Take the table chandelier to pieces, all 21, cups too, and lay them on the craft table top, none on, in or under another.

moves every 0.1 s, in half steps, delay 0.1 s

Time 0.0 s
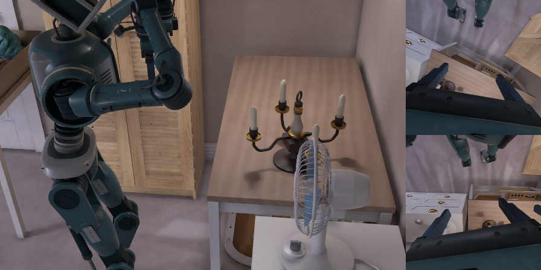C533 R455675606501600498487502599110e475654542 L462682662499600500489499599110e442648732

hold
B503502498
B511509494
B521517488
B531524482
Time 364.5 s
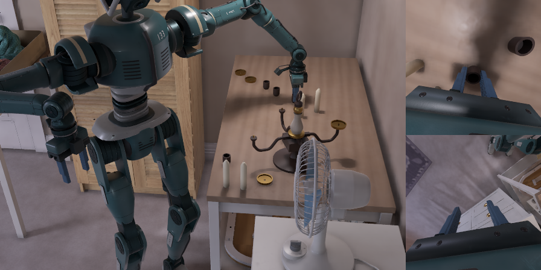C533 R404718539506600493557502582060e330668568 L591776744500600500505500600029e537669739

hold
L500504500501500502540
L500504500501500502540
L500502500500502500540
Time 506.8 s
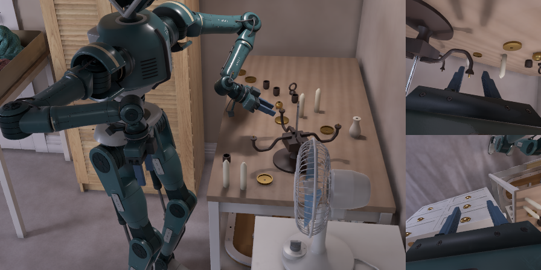C533 R453721539509600496520503598060e373670536 L558750674584553505495499600040e538687734

hold
hold
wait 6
L506504500496498499496
L514508498491496498500
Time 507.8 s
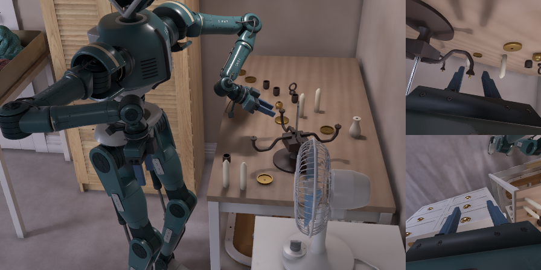C533 R453721539509600496520502598060e373670536 L558750674584554504495499600040e538687735

L522512496487496497500
L528514495485496498500
L532516495489496499500
L532518495494498500500
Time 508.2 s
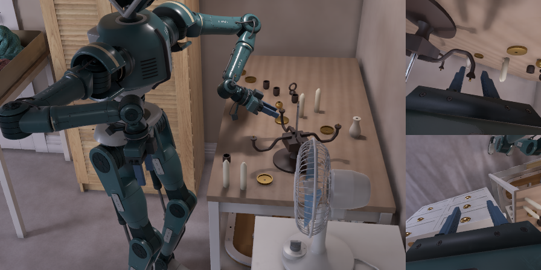C533 R453721539509600496520502598060e373670536 L563752673585553502492508599036e537688735

L526516497496500499500
L520512499
hold
hold
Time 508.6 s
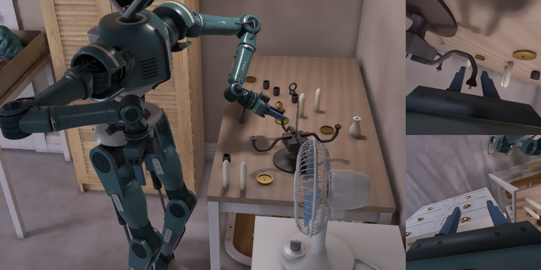C533 R453721539509600496520502598060e373670536 L568755673585552502492511599036e537689735

L500500500
hold
L500500500500500500497
L500500500
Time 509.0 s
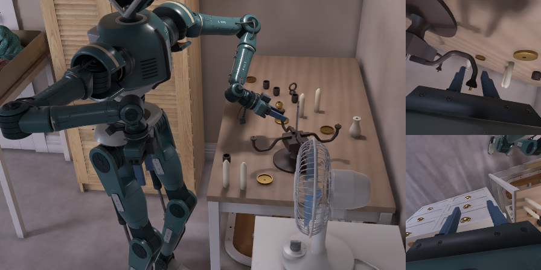C533 R453721539509600496520502598060e373670536 L568755672585552501492511599033e537689736

L500500500500500500497
hold
L500500500500500500497
hold
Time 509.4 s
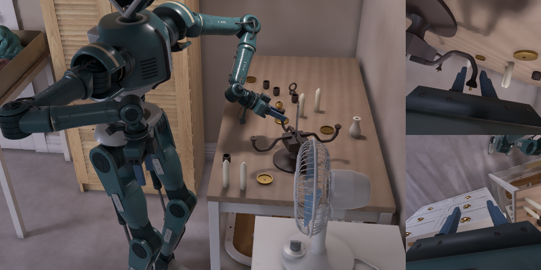C533 R453721539509600496520502598060e373670536 L568755672585552501492511599027e537689736

L500500500500500500497
hold
L500500500500500500497
hold
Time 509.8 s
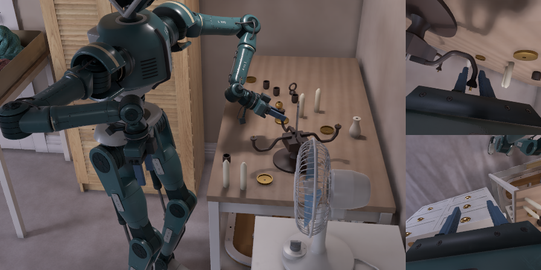C533 R453721539509600496520502598060e373670536 L568755672585552501492511599021e537689736

L500500500500500500497
hold
L500500500500500500497
hold
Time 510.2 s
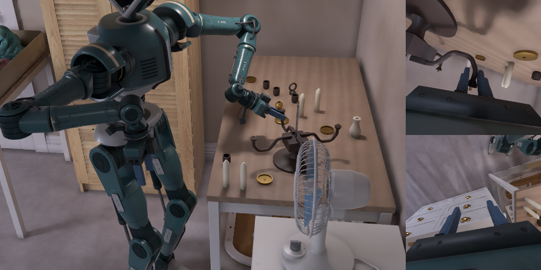C533 R453721539509600496520502598060e373670536 L568755673585552502492511599015e537689736

L500500500500500500497
hold
L500500500500500500497
hold
hold
L499498498498500501497
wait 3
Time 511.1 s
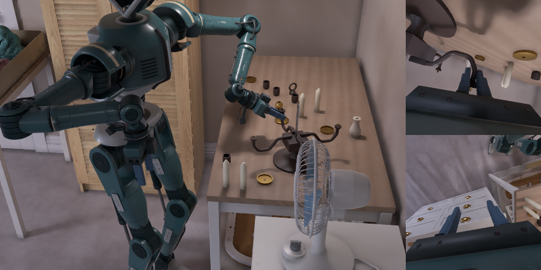C533 R453721539509600496520502598060e373670536 L568755673585553502492510599014e537689735

hold
L502494499
L500488500
L499484498498500499497
L499486498
L499490498
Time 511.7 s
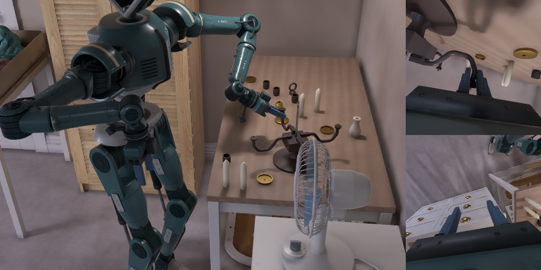C533 R453721539509600496520502598060e373670536 L568754673585552502491510599014e537688736

hold
L500498500
hold
hold
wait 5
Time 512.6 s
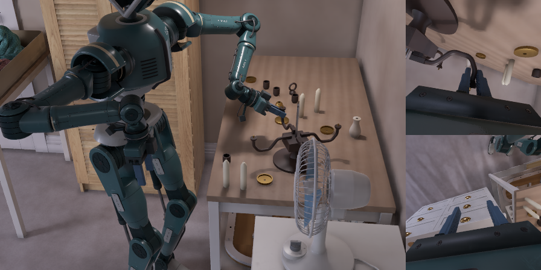C533 R453721539509600496520502598060e373670536 L569753673585552502492510599014e537688737

hold
L500490500500500500496
L500480500500500500505
L500470500
L500468500
L501468502
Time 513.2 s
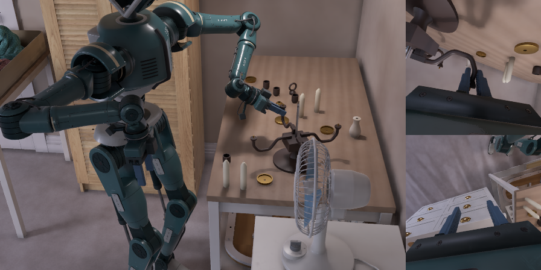C533 R453721538508600496520502598060e373670536 L568750672584554502492508599014e536686738

L501466502e498484509
Le500486506
hold
L500482500
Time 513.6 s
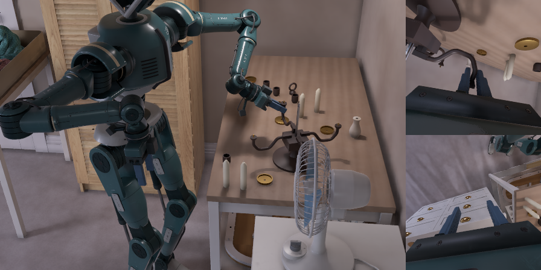C533 R453721538508600496520502598060e373669536 L569747672584554502492508599015e537684738

hold
L498482501495498495492
hold
hold
hold
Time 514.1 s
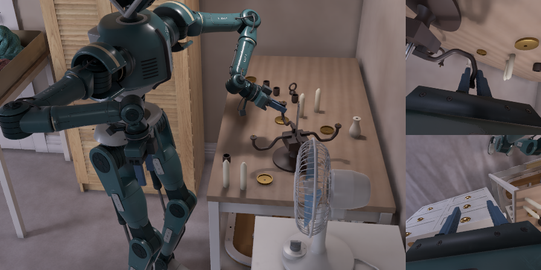C533 R453721538508600496520502598060e373670536 L569747672584554503492508599015e537684738

hold
hold
hold
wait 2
L500482500
